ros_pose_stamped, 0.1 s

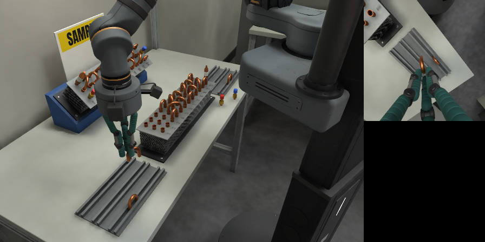R 238 464 169, 0 1 -100, -90 -44 0, 11. Base. Camera -292 692 678, 64 -49 -60, -61 -79 0
pose: {position: {x: 0.2378, y: 0.4645, z: 0.1689}, orientation: {x: -0.848, y: 0.530, z: 0.004, w: 0.003}}
gripper: {position: 0.0115}
base: {forward: 0.0000, left: 0.0000, turn_left: 0.000}

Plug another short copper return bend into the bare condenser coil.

pose: {position: {x: 0.2683, y: 0.4314, z: 0.1679}, orientation: {x: -0.802, y: 0.598, z: 0.000, w: 0.000}}
gripper: {position: 0.0000}
base: {forward: -0.0002, left: -0.0001, turn_left: 0.000}
